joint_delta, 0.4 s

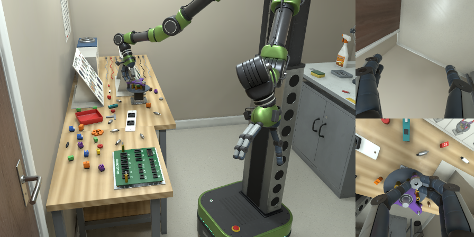R joints 46 42 36 17 -109 30, 490 -605 951, 2 -7 -100, 26 -96 7, 14, tips 0 -15 145, 12 19 146, -12 13 146. L joints 41 37 76 -30 -114 -46, 531 685 1139, 33 34 -88, -94 6 -33, 126, tips 0 75 145, 12 -74 147, -12 -74 147. Torso joints 797. Base. Camera 1101 1328 1654, -40 -81 -43, -90 44 1

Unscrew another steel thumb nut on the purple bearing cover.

R479532439371487274486t500519491i500482493m500487494 L500501498500500500500 B500500500
